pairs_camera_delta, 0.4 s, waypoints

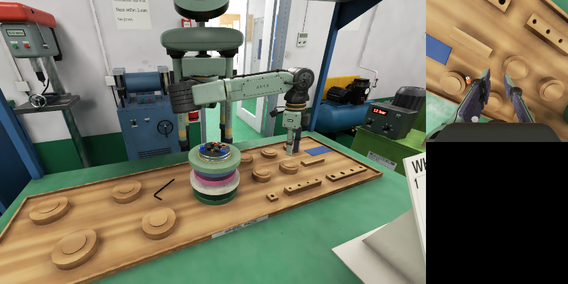R 286 24 707, 7 91 41, -62 36 -70, 27. Base. Camera 418, -1 -89 -45

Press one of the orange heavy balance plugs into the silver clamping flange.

position x=+6 y=-5 z=+23 rotation rx=-1.2 ry=-36.0 rz=-20.5 | base forward=+0 left=+0 turn_left=+0.0
